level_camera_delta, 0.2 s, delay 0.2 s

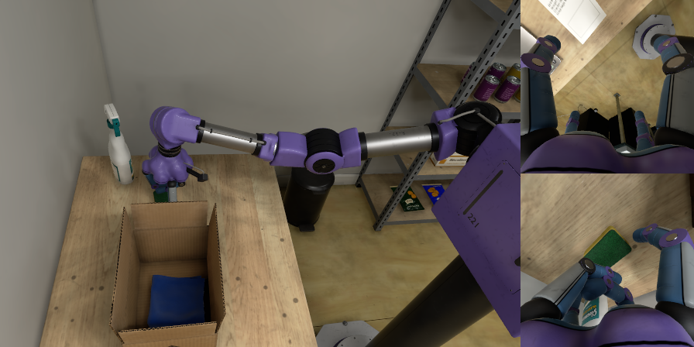R -166 879 700, -9 99 -4, -94 -10 -33, 0, tips 0 22 148, 72 0 179, 0 -25 100, -72 0 179. L 352 642 -31, 0 100 0, -21 0 98, 195, tips 0 110 179, 110 0 179, 0 -110 179, -110 0 179. Camera 940, 10 73 68, 99 -13 0

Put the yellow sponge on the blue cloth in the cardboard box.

R500519500501499499501t500506492i500500500m500501509r500500500 L500500500
